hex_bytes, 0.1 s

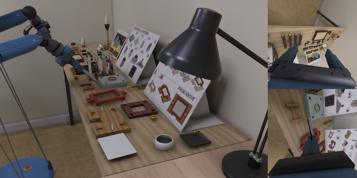R -276 392 1270, 66 72 22, 67 -69 26, 3. L -521 304 1630, 20 73 65, -41 -54 73, 94. Base. Camera 541, -1 37 93, 100 3 0

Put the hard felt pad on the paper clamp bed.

6B080380084E80580AEED800800800800800800000800800800
